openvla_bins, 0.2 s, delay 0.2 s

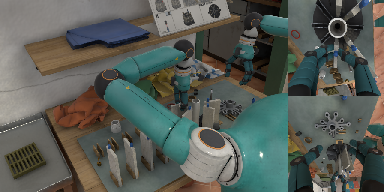R 390 -79 1145, -16 90 41, 51 43 -75, 69, tips 0 -44 146, 12 42 147, -12 43 146. L 147 39 1046, 5 83 55, 14 54 -83, 4, tips 0 11 145, 12 -10 146, -12 -10 146. Base. Camera 753, -6 -85 -53

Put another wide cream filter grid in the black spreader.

128 128 128 128 128 128 141 128 128 128 128 128 128 128 128 128 128 128 128 128 128 128 14 128 134 130 128 122 130 128 121 130 128 128 128
